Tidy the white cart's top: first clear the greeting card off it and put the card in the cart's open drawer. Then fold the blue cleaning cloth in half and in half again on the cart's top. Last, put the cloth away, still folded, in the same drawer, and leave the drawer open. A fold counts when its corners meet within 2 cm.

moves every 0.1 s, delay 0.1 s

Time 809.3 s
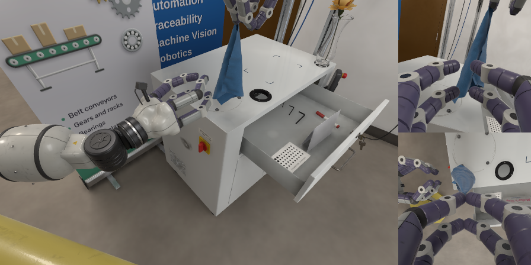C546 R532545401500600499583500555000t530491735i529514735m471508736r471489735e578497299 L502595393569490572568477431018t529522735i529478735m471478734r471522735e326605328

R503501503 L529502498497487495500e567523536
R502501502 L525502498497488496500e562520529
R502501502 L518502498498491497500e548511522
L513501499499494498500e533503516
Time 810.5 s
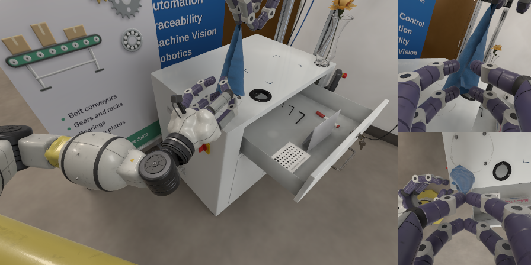C546 R534546403500600500583500555000t530491735i529514735m471508736r471489735e578497299 L516596392548488587580466451018t529522735i529478735m471478734r471522735e362616348

hold
hold
hold
hold
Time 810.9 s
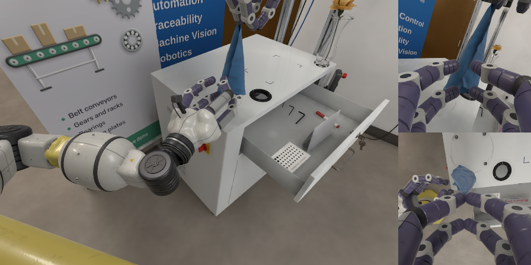C546 R534546403500600500583500555000t530491735i529514735m471508736r471489735e578497299 L516596392548488587580466451018t529522735i529478735m471478734r471522735e362616348

hold
hold
hold
hold
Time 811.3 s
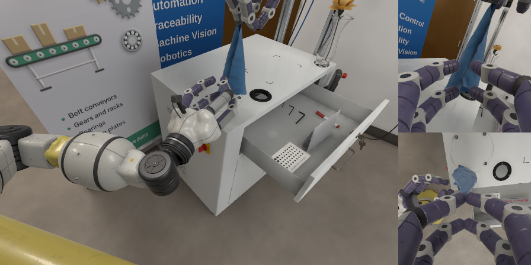C546 R534546403500600500583500555000t530491735i529514735m471508736r471489735e578497299 L516596392548488587580466451018t529522735i529478735m471478734r471522735e362616348

hold
hold
hold
hold
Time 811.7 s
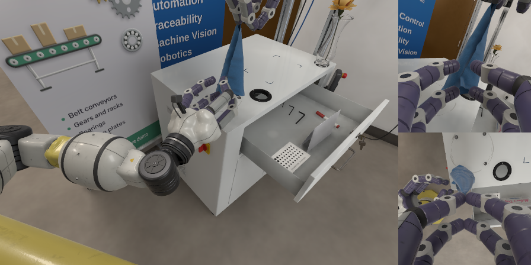C546 R534546403500600500583500555000t529491735i529514735m471508736r471489735e578497299 L516596392548488587580466451018t529522735i529478735m471478734r471522735e362616348

hold
hold
hold
hold
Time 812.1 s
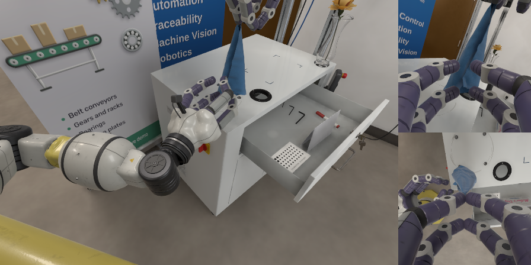C546 R534546403500600500583500555000t529491735i529514735m471508736r471489735e578497299 L516596392548488587580466451018t529522735i529478735m471478734r471522735e362616348

hold
hold
hold
hold
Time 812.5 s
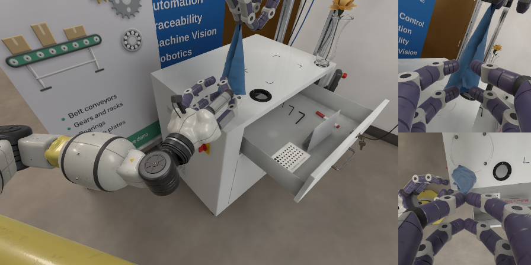C546 R534546403500600500583500555000t529491735i529514735m471508736r471489735e578497299 L516596392548488587580466451018t529522735i529478735m471478734r471522735e362616348

hold
hold
hold
hold
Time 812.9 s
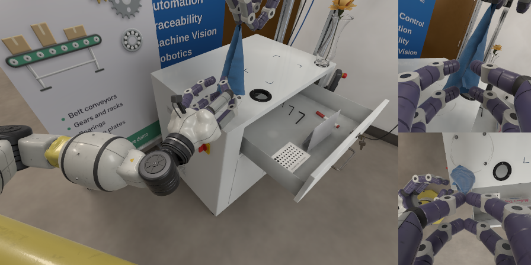C546 R534546403500600500583500555000t529491735i529514735m471508736r471489735e578497299 L516596392548488587580466451018t529522735i529478735m471478734r471522735e362616348

hold
hold
hold
hold
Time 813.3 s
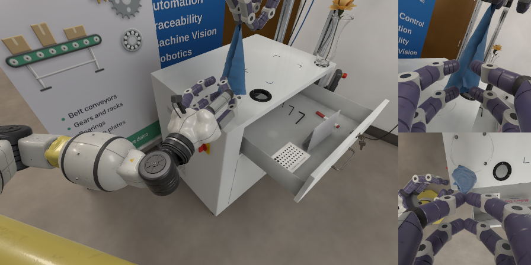C546 R534546403500600500583500555000t529491735i529514735m471508736r471489735e578497299 L516596392548488587580466451018t529522735i529478735m471478734r471522735e362616348

hold
hold
hold
hold
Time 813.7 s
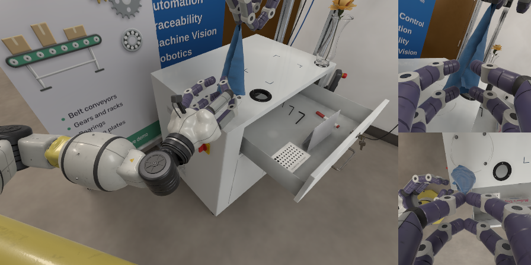C546 R534546403500600500583500555000t529491735i529514735m471508736r471489735e578497299 L516596392548488587580466451018t529522735i529478735m471478734r471522735e362616348

hold
hold
hold
hold
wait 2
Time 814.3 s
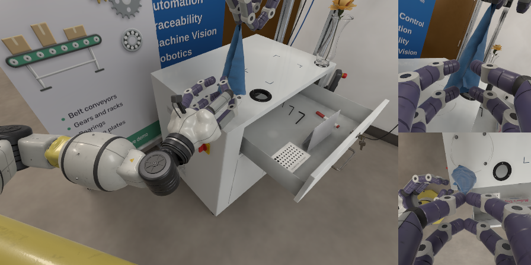C546 R534546403500600500583500555000t529491735i529514735m471508736r471489735e578497299 L516596392548488587580466451018t529522735i529478735m471478734r471522735e362616348

hold
hold
hold
hold
hold
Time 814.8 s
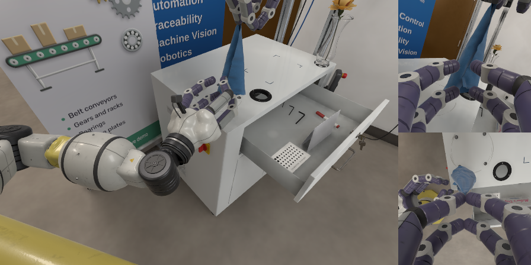C546 R534546403500600500583500555000t529491735i529514735m471508736r471489735e578497299 L516596392548488587580466451018t529522735i529478735m471478734r471522735e362616348

hold
hold
hold
hold
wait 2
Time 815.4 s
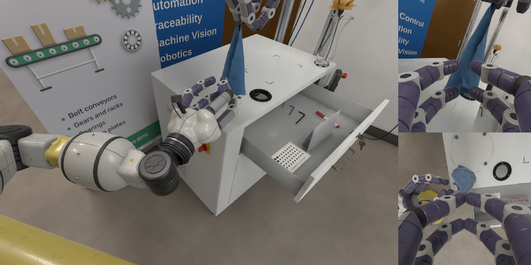C546 R534546403500600500583500555000t529491735i529514735m471508736r471489735e578497299 L516596392548488587580466451018t529522735i529478735m471478734r471522735e362616348

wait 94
L501500503
L503499505
L504499508e504494504
L505499510e504487508
L506499512e504485509
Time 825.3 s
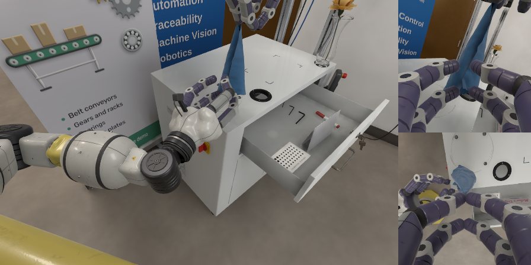C546 R534546403500600500583500555000t529491735i529514735m471508736r471489735e578497299 L517596394548488587580466451018t529522735i529478735m471478734r471522735e363615349

L506499511e504487508
L504499509e503491505
L503499506e502495503
hold
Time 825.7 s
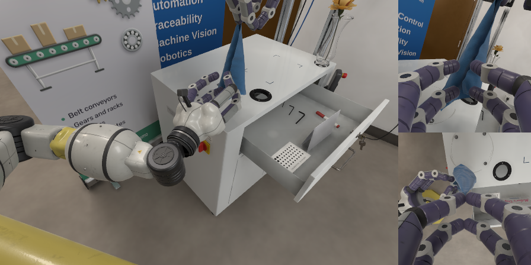C546 R534546403500600500583500555000t529491735i529514735m471508736r471489735e578497299 L519596399548488587580466451018t529522735i529478735m471478734r471522735e364610352

hold
hold
hold
hold
